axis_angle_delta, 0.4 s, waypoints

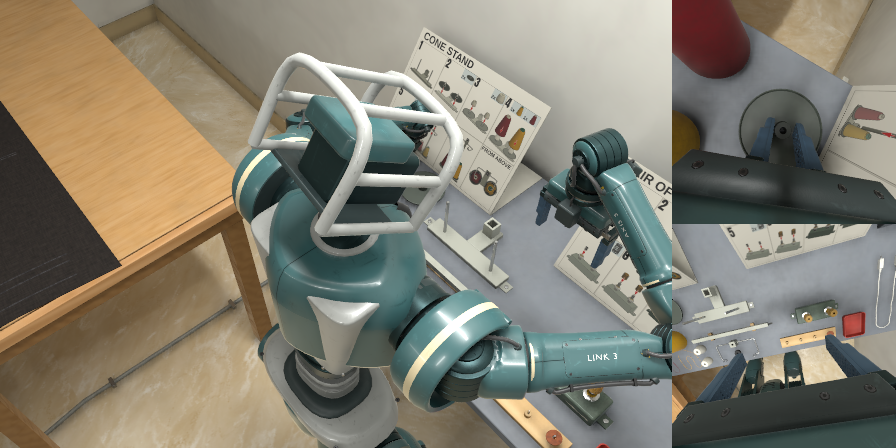R 386 -158 358, 0 0 -100, 0 -100 0, 110. L 495 445 28, -13 43 -89, 96 29 1, 27. Base. Camera -305 -487 1271, 34 53 -78, 79 -61 -6

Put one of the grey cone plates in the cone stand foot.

left position: 0.0 0.0 0.7; rotation: -0.60 -0.75 -0.27 0.1; gripper: 1.2
base: 0.0 0.0 0.0
